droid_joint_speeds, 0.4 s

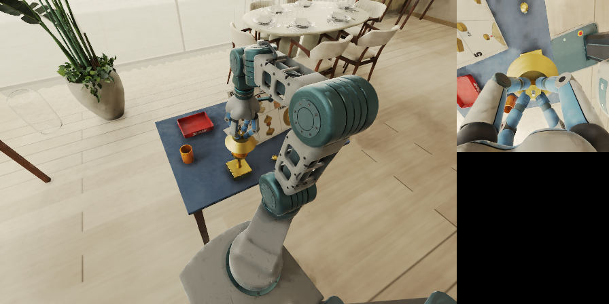R joints 63 -54 -10 116 0 75 -124, 404 -195 250, 0 0 -100, -41 91 0, 20, tips 0 -19 157, 20 0 158, 0 20 158, -19 0 157. Torso joints 556. Base. Camera 4 121 744, 54 -35 -77, -55 -84 0

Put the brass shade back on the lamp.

[0.00, 0.00, 0.00, -0.01, 0.00, 0.01, 0.00, 0.85, 0.000, -0.051, 0.023, 0.073, 0.000, 0.037, 0.000, 0.078, 0.040, -0.068, 0.000, 0.036, 0.000, 0.000, 0.000, 0.000]
